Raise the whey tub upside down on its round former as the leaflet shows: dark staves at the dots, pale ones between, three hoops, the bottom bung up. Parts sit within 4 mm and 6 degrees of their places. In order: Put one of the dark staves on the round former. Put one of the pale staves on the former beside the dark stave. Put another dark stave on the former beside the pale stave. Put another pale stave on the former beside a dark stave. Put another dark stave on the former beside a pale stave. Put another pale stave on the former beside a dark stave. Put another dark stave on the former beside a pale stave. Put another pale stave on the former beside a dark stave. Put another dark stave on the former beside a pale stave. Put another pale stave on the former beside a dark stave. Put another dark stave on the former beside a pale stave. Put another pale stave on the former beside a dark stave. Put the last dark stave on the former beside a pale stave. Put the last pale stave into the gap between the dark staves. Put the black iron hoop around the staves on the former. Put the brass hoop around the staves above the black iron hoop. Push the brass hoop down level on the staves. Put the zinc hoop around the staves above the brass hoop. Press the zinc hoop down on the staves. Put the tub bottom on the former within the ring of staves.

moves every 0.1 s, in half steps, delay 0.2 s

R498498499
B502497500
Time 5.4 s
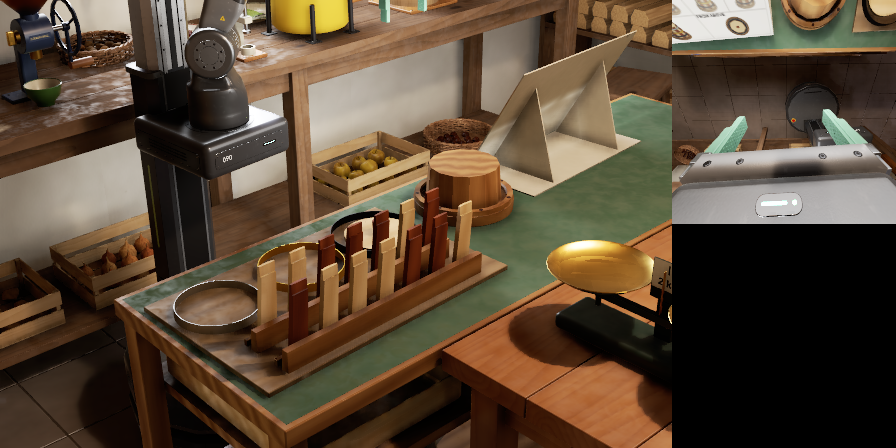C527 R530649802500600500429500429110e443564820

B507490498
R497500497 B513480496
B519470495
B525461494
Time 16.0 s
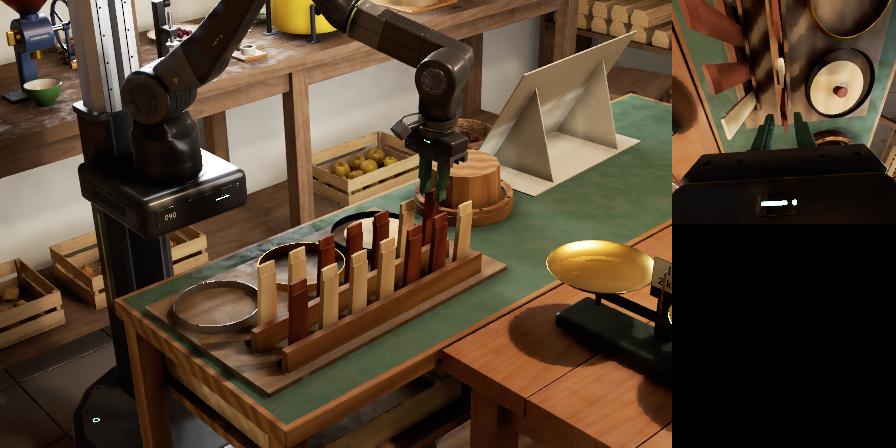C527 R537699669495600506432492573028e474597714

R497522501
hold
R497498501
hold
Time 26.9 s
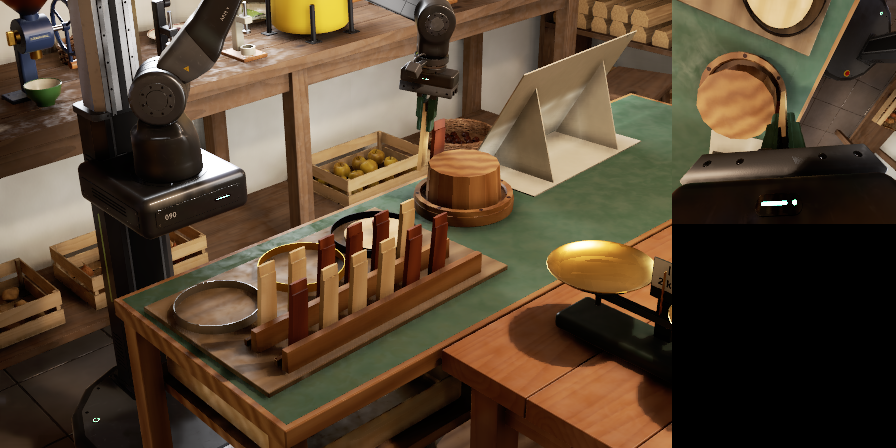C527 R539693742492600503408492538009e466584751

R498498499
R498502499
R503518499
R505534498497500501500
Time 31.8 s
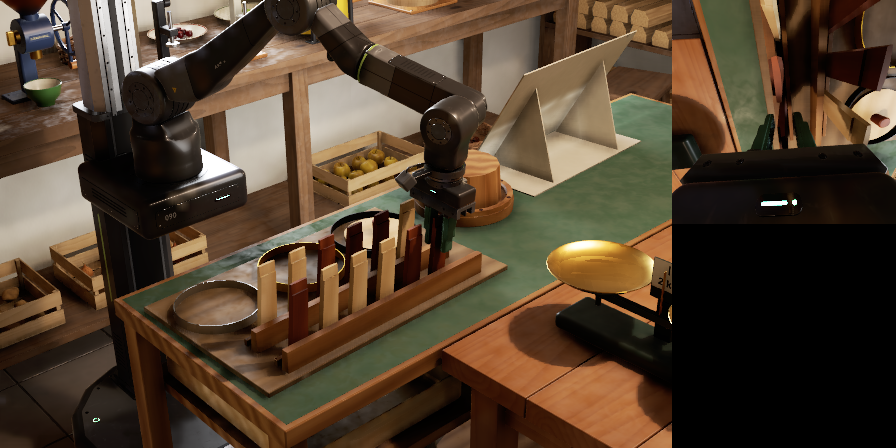C527 R538710644494600506433492573020e479613698

hold
R498496499
R498480499
R497460501
R496430505
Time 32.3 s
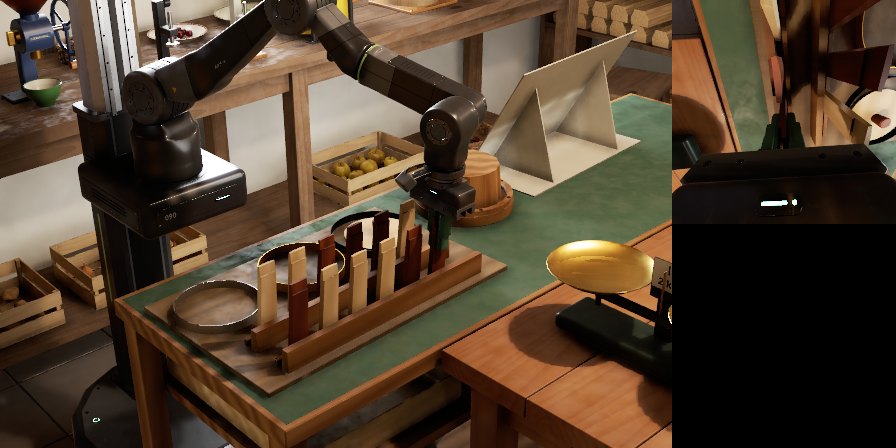C527 R538709644494600506433492573009e479613699

R498412512500498500500
R497416531500494500500
R496436556500488500500
R497464590500476500500
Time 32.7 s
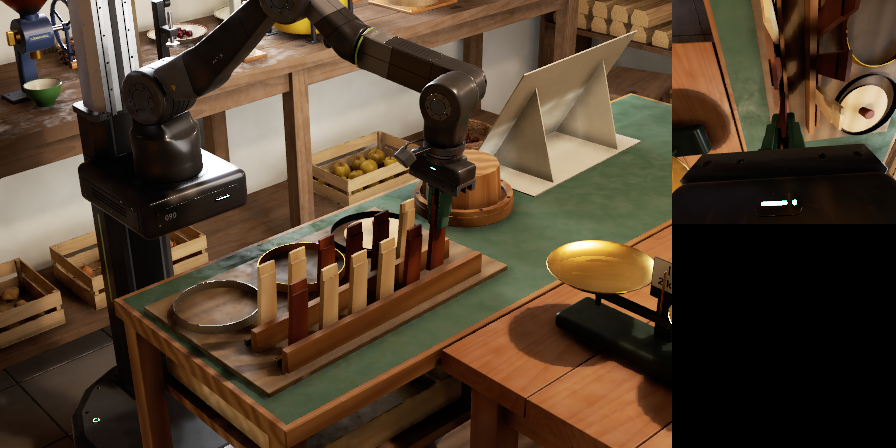C527 R538694646495600506432492573009e475605703

R499486614502466501500
R499498630502458501500
R498502633500456500500
R495502635500456500500
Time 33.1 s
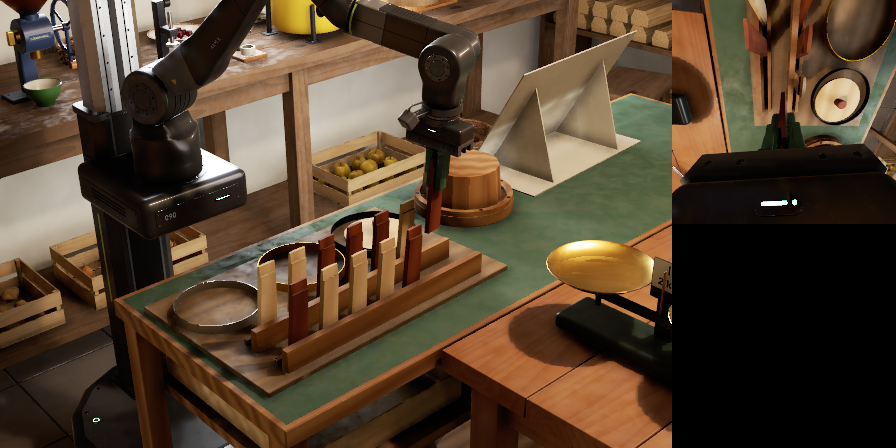C527 R538688663494600505421492561009e472596712

R496502633500456500500
R498502633502456501500
R497502635502456501500
R496502633501460498500
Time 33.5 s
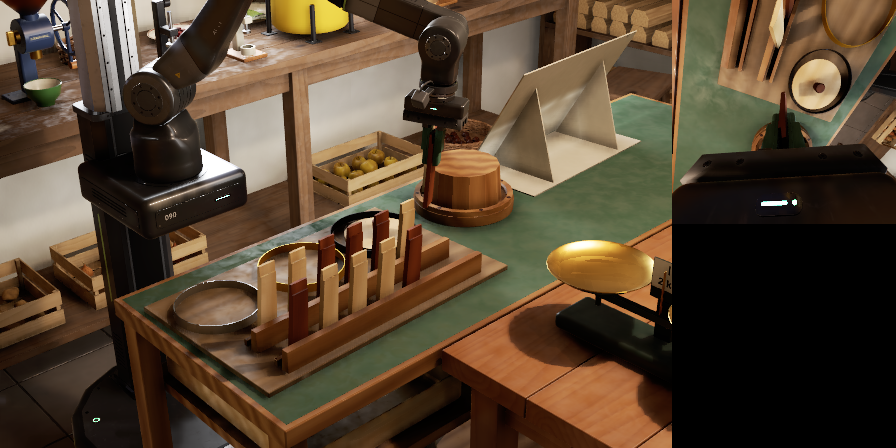C527 R538689691492600502405492531009e469588728

R496502626501464498500
R497502607502474501500
R499504583502486501500
R500512551502494501500
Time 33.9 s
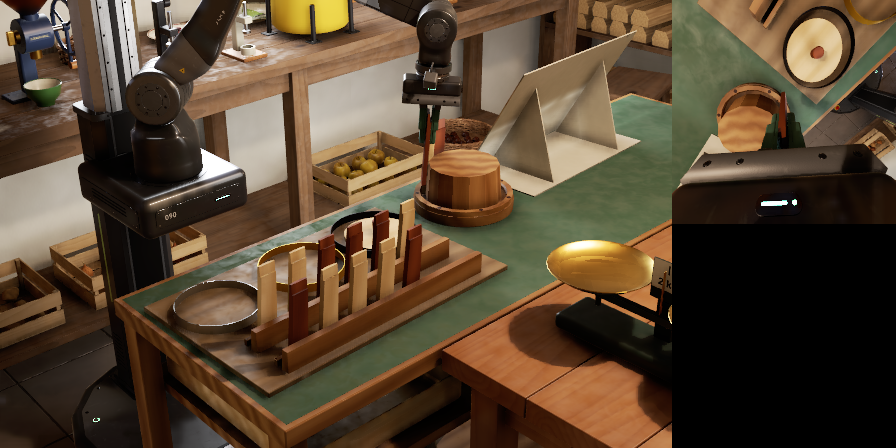C527 R537690723492600499400492499009e465583745

R499518525
R499514508
hold
R498498499
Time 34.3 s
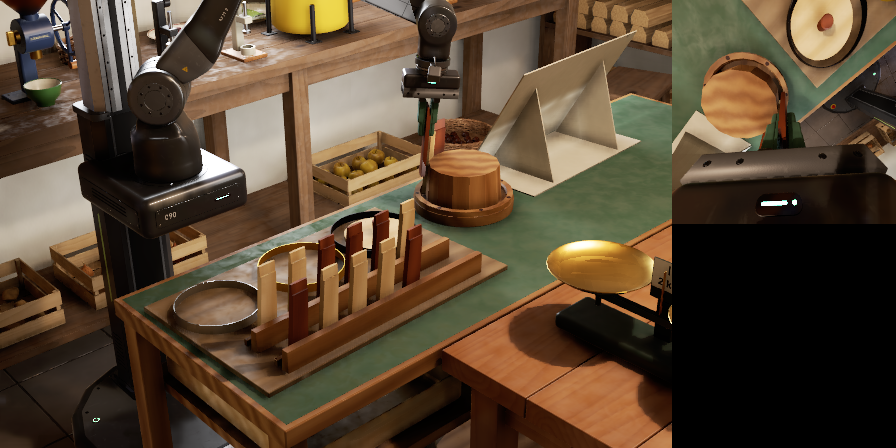C527 R538693733492600500401492494009e466584748

hold
R498500499
R500518500498500499500
R501536498
R503542499498500499500
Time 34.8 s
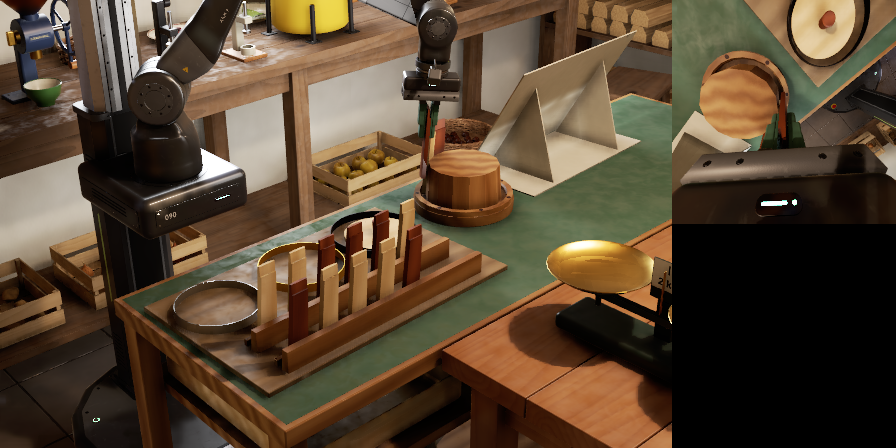C527 R538695733491600500401491495009e468585748

R504540499
R500532500
R500522500
R498514499
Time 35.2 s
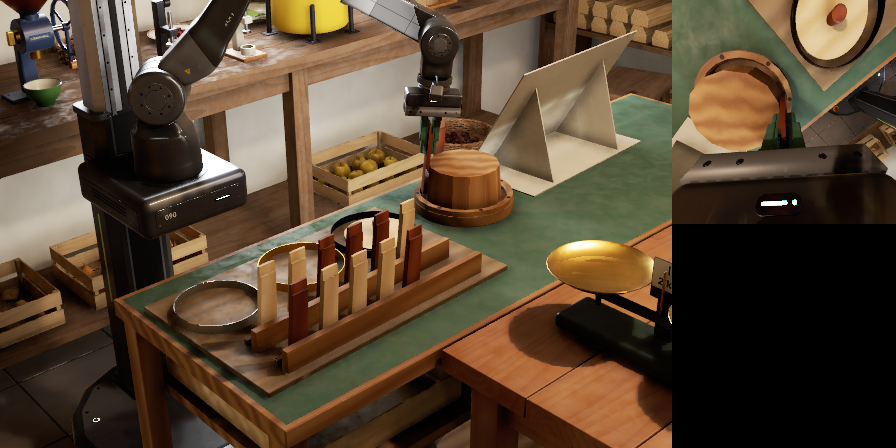C527 R539703733492600499401491495009e472588749

R498510499500500500518
hold
hold
hold
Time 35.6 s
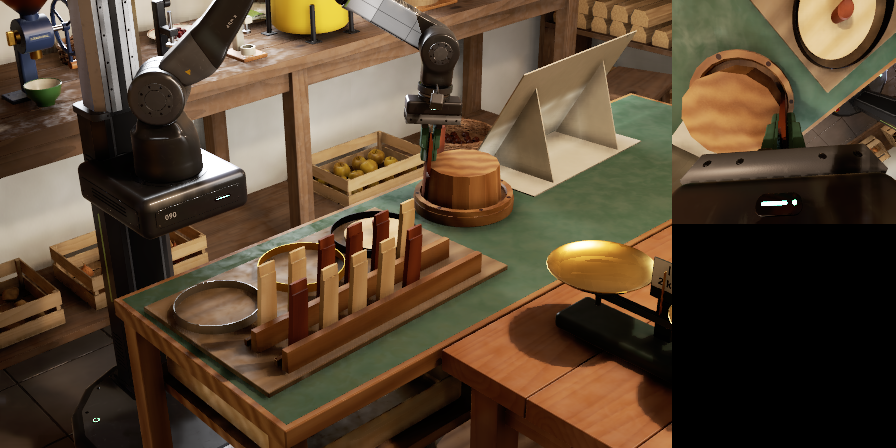C527 R539706733491600499401491495009e473590748

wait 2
R497496501
R499480502
R500460500
R501436498
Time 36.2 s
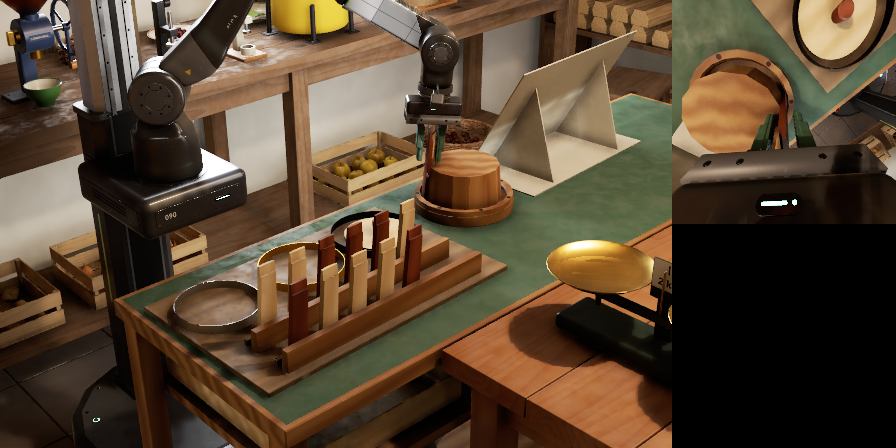C527 R539706733491600499401491495027e473589748

R501420492
R498426471500502500500
R492448446500508500500
R484474415500522500500
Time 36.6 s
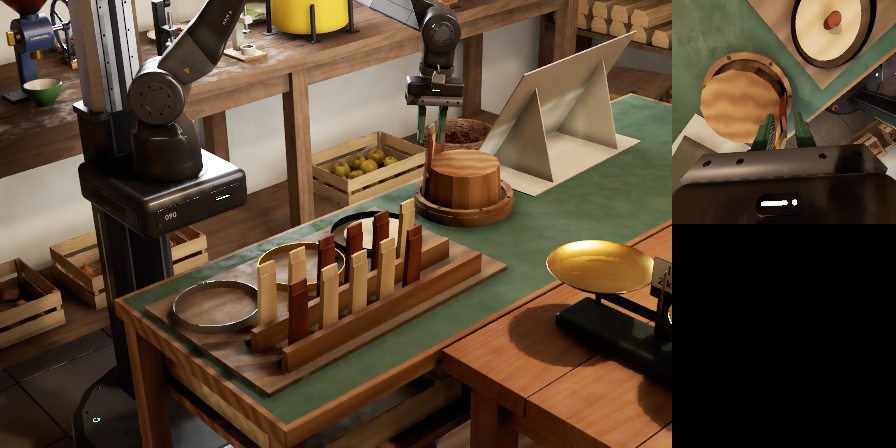C527 R540691731492600499400492495027e467584747

R476492391500536500500
R471500376500548500500
R471502370501554498500
R471502370501556498500
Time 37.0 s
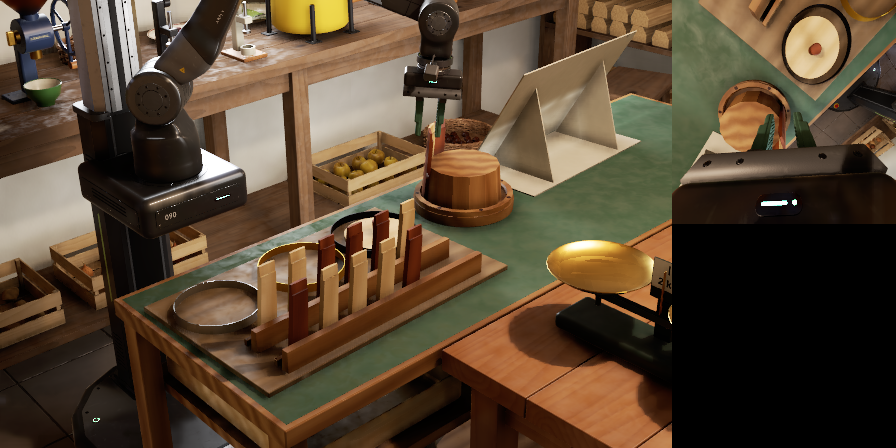C527 R536687712492600501401492515027e465583737

R471502370500554500500
R471502370498554499500
R472500373498552499500
R474500386500540500500
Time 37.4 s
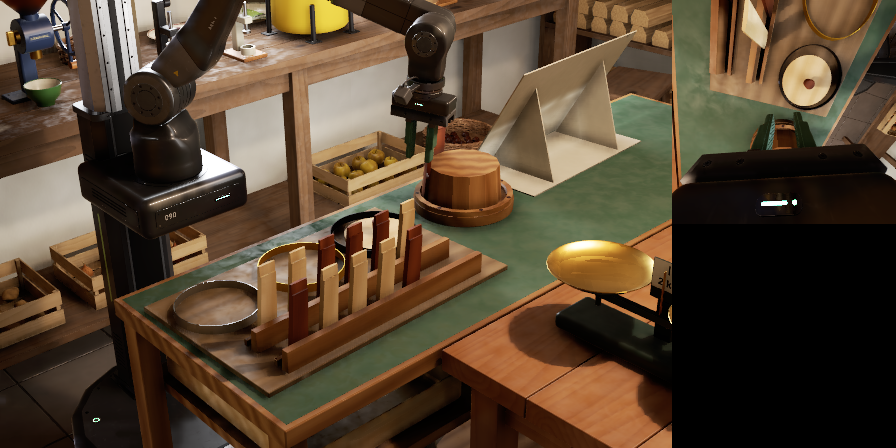C527 R531688684493600505416492553027e465586722

R478504404500524500500
R483512436498512499500
R489518466
R493514489
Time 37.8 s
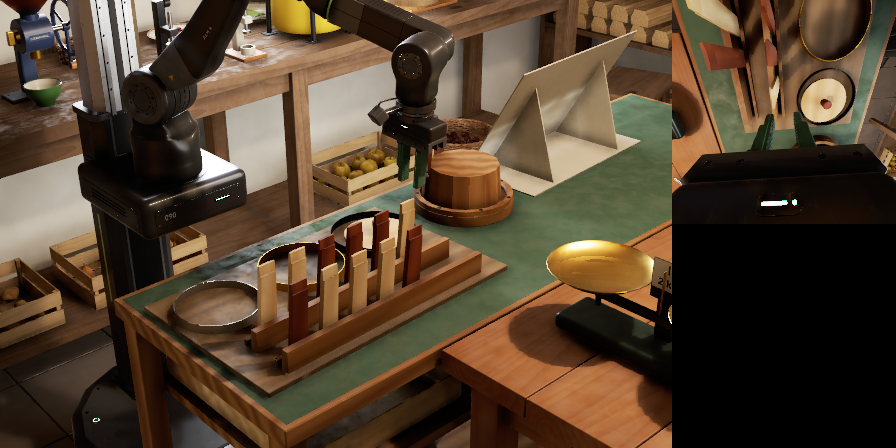C527 R526688662495600507431491572027e465590712

R497504497
hold
hold
R497516501
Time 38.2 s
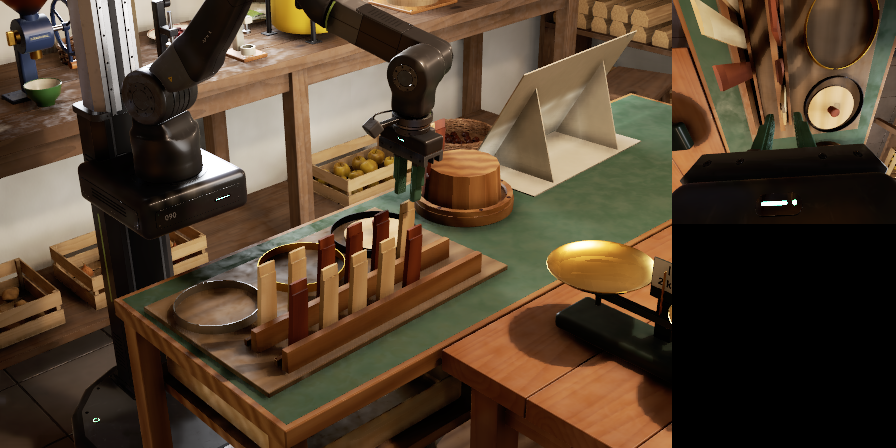C527 R525691658495600506433492573027e466592709

R497536503
R494560504
R493574506
R493566506
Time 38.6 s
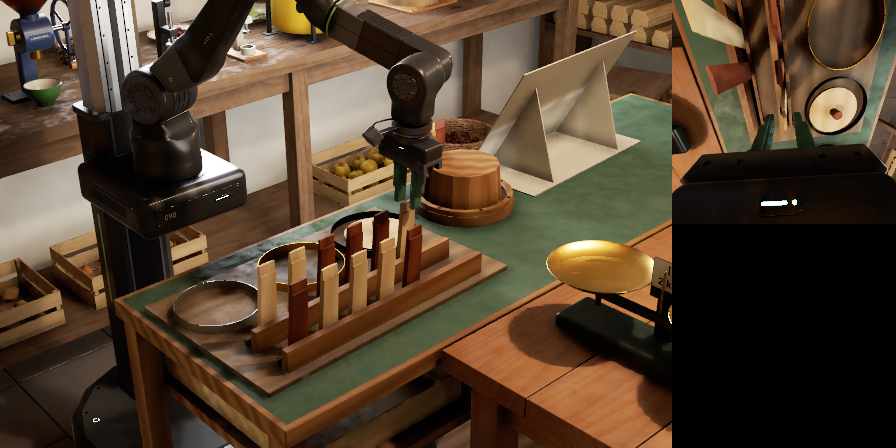C527 R525699658495600506433492573027e468594708

R496546505500500500473
R497522503
hold
hold
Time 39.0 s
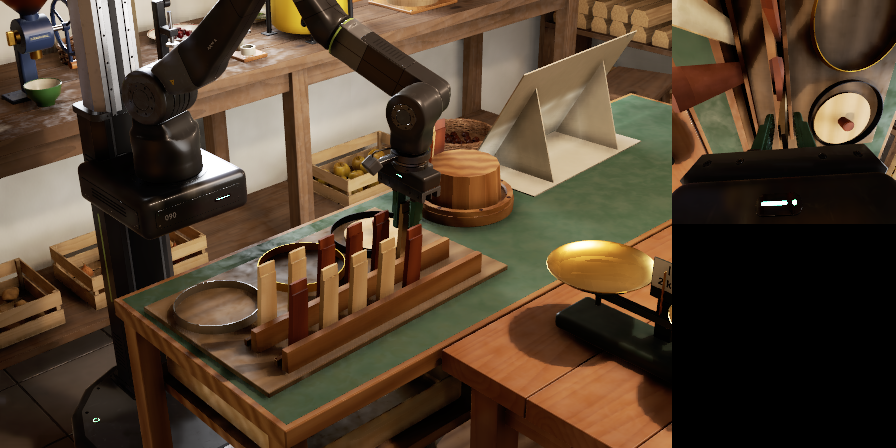C527 R524710659494600506433492573027e471598707

R498498499
hold
R498496499
R497482501
R497466503
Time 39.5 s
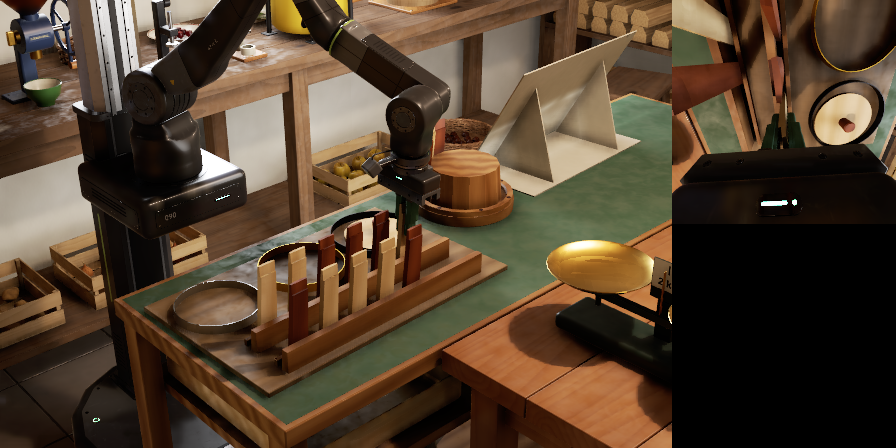C527 R524710659494600506433492573009e471598707

R490448509
R482438519500498500500
R475438540500488500500
R473446562502476501500
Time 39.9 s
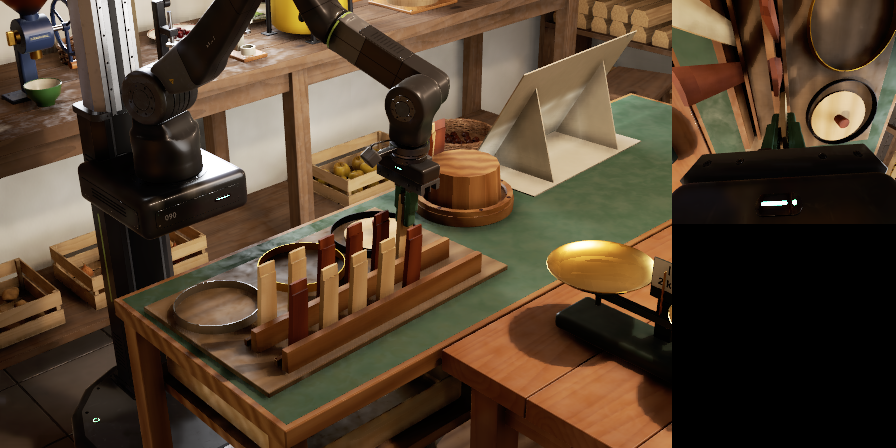C527 R523702660495600506432492573009e466592710

R489464581501458503500
R507480590499440502500
R522490602500426500500
R530492611502420501500
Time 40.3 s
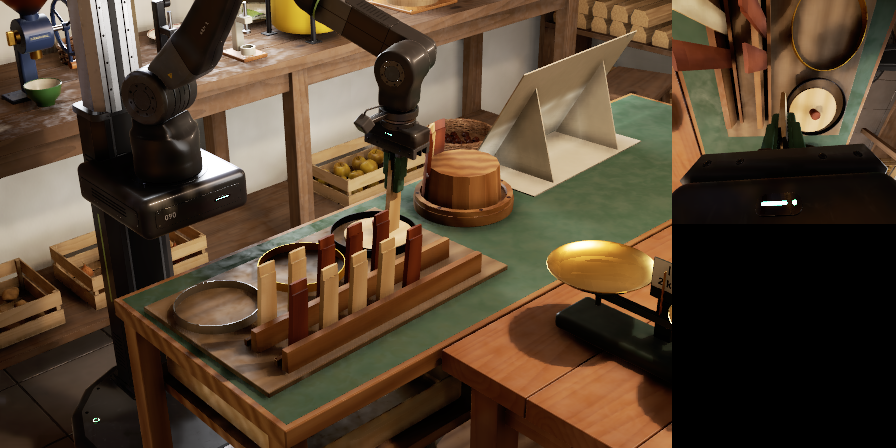C527 R520692674493600504417492555009e461584721

R533494614502416501500
R531494614500416500500
R530494609501420498500
R530496605503428499500
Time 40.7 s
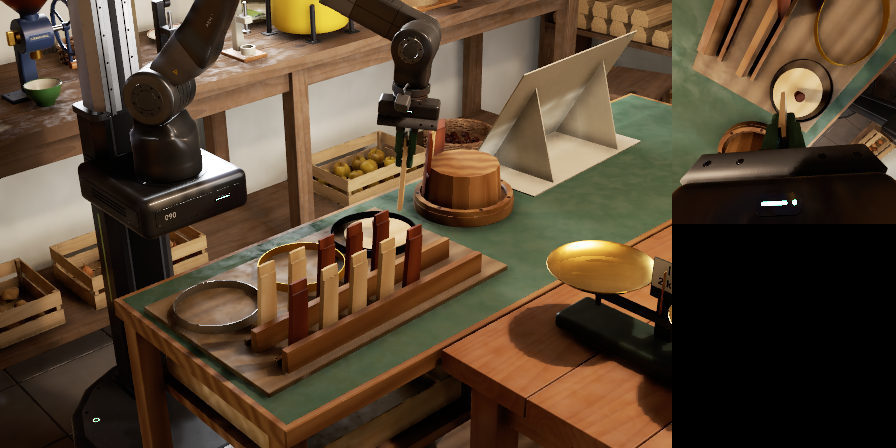C527 R527691698491600499400491498009e462582734

R535502590502450501500
R541508575500474500500
R537512550500490500500
R528510527
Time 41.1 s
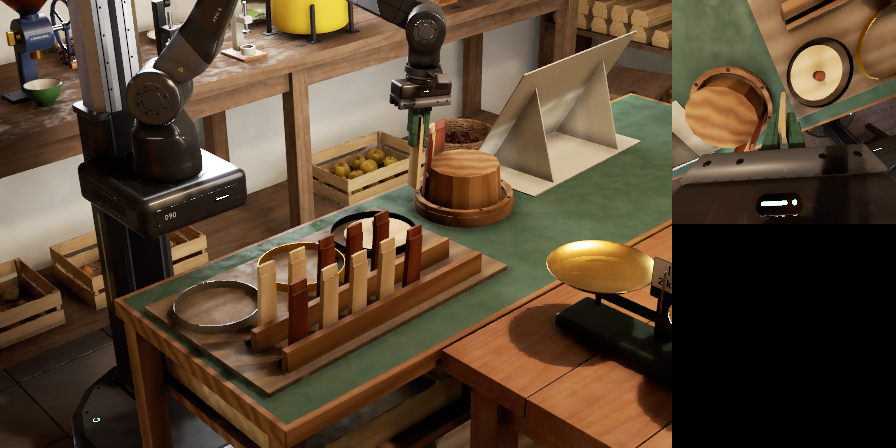C527 R535691719492600496412491454009e465583744

R516506510
R503500503501500498500
hold
R496498499
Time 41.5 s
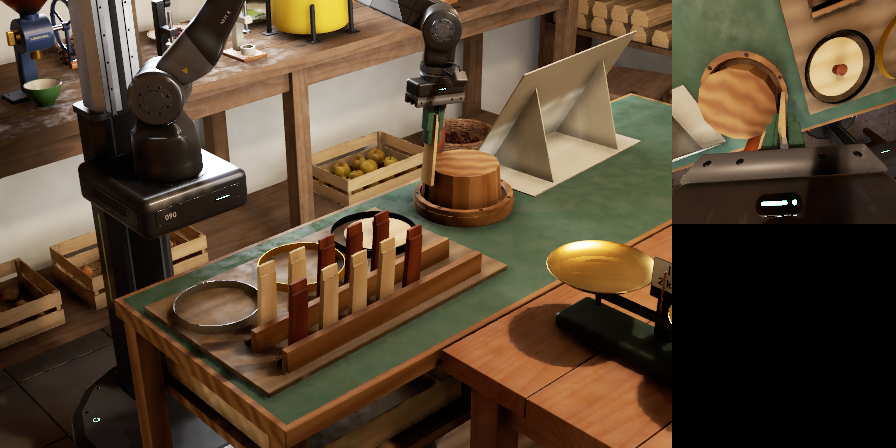C527 R540693724492600496413491452009e468585745

hold
hold
R500518500
R503536499
